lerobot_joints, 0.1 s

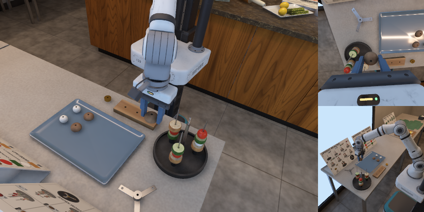R joints -32 31 89 0 59 26, 552 303 233, 0 0 -100, 11 -99 0, 42. Torso joints 522. Base. Camera 931 534 708, -63 -35 -70, -57 82 10
{"j1.pos": -31.8, "j2.pos": 31.4, "j3.pos": 89.4, "j4.pos": -0.3, "j5.pos": 59.1, "j6.pos": 25.8, "grip.pos": 39, "t1.pos": 522.3, "forward.pos": 0.0, "left.pos": 0.0, "turn_left.pos": 0.0}

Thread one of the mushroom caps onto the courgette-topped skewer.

{"j1.pos": -36.4, "j2.pos": 32.8, "j3.pos": 87.4, "j4.pos": -0.1, "j5.pos": 59.8, "j6.pos": 30.2, "grip.pos": 35, "t1.pos": 522.3, "forward.pos": 0.2, "left.pos": 0.0, "turn_left.pos": 0.0}
